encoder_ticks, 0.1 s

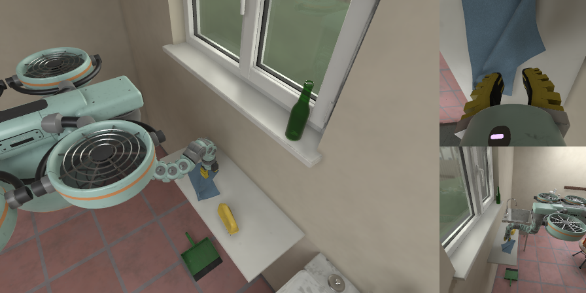R joints -2 4 29 26 62 -35 -80, 560 -76 944, 5 2 -100, 99 10 6, 34. Torso joints 752. Camera 113 -753 1961, 42 56 -71, 81 -59 2
2025,2092,2379,2347,2756,1647,1140,34,752

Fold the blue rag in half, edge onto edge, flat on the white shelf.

1921,2108,2368,2316,2699,1647,1238,25,753
